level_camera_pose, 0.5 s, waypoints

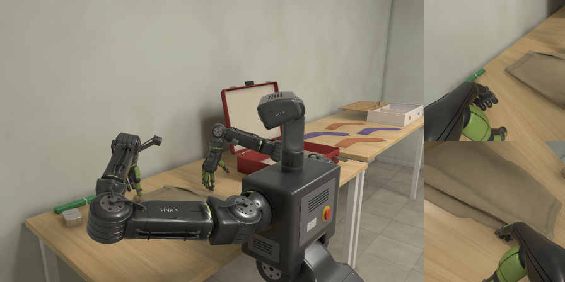R 24 581 1454, 30 91 30, -63 42 -65, 96, tips 15 -12 123, 21 106 124, 4 107 125, -13 106 121, -28 104 102. L -269 464 1084, 15 98 9, 56 -1 -83, 46, tips 15 -16 124, 21 -77 125, 4 -78 125, -13 -78 122, -27 -80 109. Base. Camera 628, -1 26 96, 100 2 0
R506645613530591530437542435096t500500500i500500500m500500500r500500500l500500500 L433616521515598509556499417046t500500500i500500500m500500500r500500500l500500500 B500500500

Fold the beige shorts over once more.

R499637613534589530435545439096i500500499 L433616521515598510556499417046i500499500m500499501
